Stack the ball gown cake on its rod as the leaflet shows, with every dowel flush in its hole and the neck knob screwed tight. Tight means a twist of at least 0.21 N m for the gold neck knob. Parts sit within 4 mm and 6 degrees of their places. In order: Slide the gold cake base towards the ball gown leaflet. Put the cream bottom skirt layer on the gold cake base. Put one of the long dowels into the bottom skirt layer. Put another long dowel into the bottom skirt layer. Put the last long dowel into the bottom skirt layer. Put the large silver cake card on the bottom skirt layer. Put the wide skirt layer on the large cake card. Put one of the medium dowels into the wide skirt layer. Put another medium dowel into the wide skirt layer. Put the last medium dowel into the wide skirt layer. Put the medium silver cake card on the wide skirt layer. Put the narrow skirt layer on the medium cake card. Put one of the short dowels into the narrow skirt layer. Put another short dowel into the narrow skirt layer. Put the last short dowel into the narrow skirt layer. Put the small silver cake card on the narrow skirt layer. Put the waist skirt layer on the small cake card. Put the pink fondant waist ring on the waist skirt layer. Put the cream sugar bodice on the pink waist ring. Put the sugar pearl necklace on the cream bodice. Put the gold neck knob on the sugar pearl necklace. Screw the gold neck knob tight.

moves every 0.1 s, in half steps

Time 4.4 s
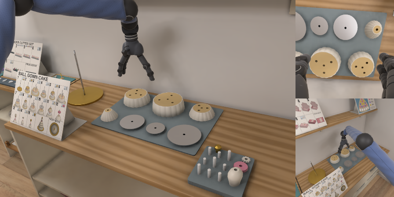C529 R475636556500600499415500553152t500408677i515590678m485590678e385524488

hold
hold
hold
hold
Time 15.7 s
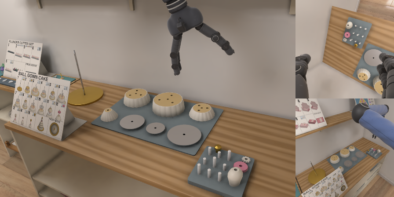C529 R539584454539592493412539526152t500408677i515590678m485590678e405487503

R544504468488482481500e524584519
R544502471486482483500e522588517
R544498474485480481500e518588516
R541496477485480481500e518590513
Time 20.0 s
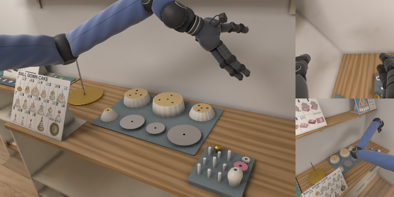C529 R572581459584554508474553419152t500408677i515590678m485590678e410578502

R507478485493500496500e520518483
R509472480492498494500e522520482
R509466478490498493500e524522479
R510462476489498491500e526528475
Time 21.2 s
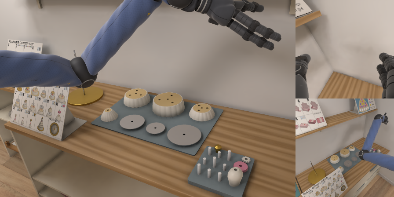C529 R582556446592539497485527405152t500408677i515590678m485590678e428596483

R503440497471494487500e539552434
R500442503468492487500e539550431
R498448510466490488500e538552427
R494452517465490487500e537552423
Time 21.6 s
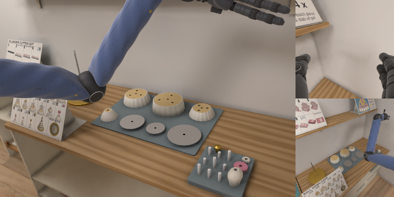C529 R583543446596529493493502400152t500408677i515590678m485590678e437606469

R491458525463490488500e535552419
R490466535461490488500e535548413
R488472545459488489500e534544411
R483478558456486489500e534540409
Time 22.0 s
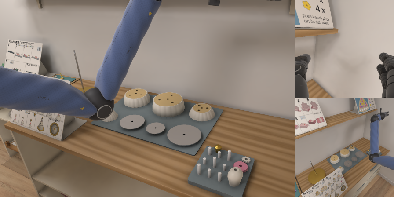C529 R582536454598519493499473404152t500408677i515590678m485590678e444615452

R482484570453482489500e534536409
R479494582449480491500e531530409
R474506594445478492500e531524409
R471518606442474492500e531520409
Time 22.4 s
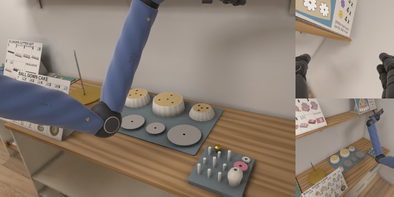C529 R578535472599511500507439421152t500408677i515590678m485590678e451621434

R469536608439472495500e530516410
R466552603438474496500e527512413
R463568589441476496500e523512411
R462580573442476495500e518514407
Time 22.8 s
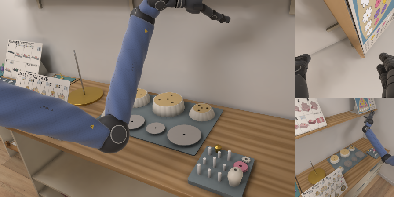C529 R573544492599510511514413453152t500408677i515590678m485590678e458622416

R460584553445478495500e516514404
R457588536449480496500e510512404
R456586521453482495500e506512405
R453582509458482494500e503512405
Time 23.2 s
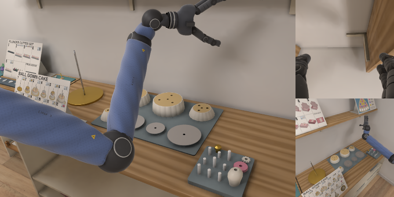C529 R565564502597513519514401493152t500408677i515590678m485590678e462623396

R452578502463484494500e500512408
R452570496469484494500e499506415
R453564492470486495500e496504421
R455558491473486495500e494502428
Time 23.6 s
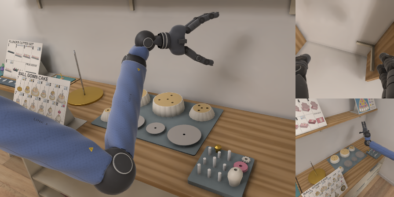C529 R555584502595514527508403524152t500408677i515590678m485590678e464623377

R455554491477486497500e494500431
R455552488479488498500e495498435
R456548487480488497500e495496441
R461544488483490497500e495496446
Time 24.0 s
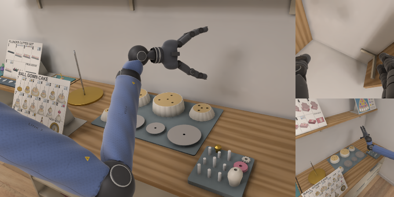C529 R547595500593516532503408539152t500408677i515590678m485590678e464622364

R462542489483490497500e495494452
R465538490484490498500e495494455
R466534488486492500500e496492459
R469530488489494500500e496494465
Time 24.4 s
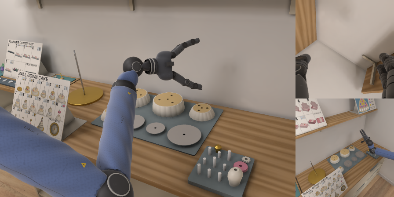C529 R539605498591519537498414551152t500408677i515590678m485590678e463619355

R472524491490494498500e496494470
R477518494492494500500e496494473
R482514495494496500500e498496477
R485510496494498500500
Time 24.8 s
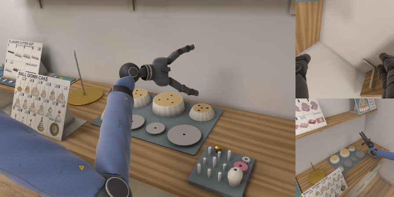C529 R535610496590521539495417556152t500408677i515590678m485590678e463618350

R489506497
R493498498
hold
hold
R494496500
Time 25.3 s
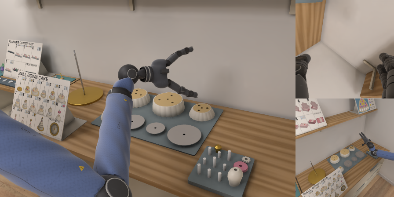C529 R534612496589522539495418557152t500408677i515590678m485590678e463618349

hold
hold
R494496503500498500500
R494494506
R491494511500498497500
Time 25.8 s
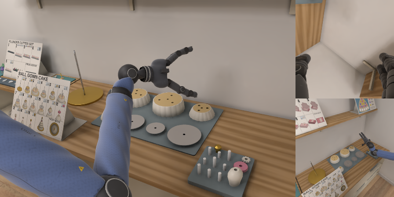C529 R534612496589522540495418557152t500408677i515590678m485590678e463618349

R488494520499496496500
R485494525497494497500e503498503
R484490529497492497500e504494504
R482488534497490494500e504496507
